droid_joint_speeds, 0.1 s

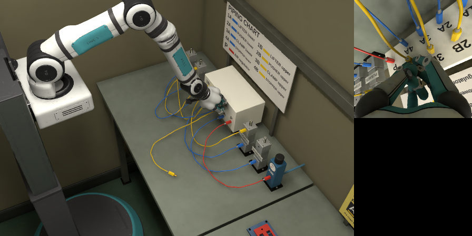R joints 15 60 98 -28 -18 16, 712 -136 133, 63 -2 -78, 78 -2 63, 24, tips 0 32 89, 9 -3 146, -3 -11 124, 8 -14 107, -10 -4 145. Torso joints 940. Base. Camera -77 -1137 1398, 34 60 -73, 87 -49 0

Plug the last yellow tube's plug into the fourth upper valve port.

[0.00, 0.00, 0.00, 0.00, 0.00, 0.00, 0.81, 0.000, 0.000, 0.000, 0.114, -0.029, 0.051, 0.000, 0.000, 0.000, 0.000, 0.000, 0.000, -0.113, -0.029, 0.051, 0.000, 0.000, 0.000, 0.00]
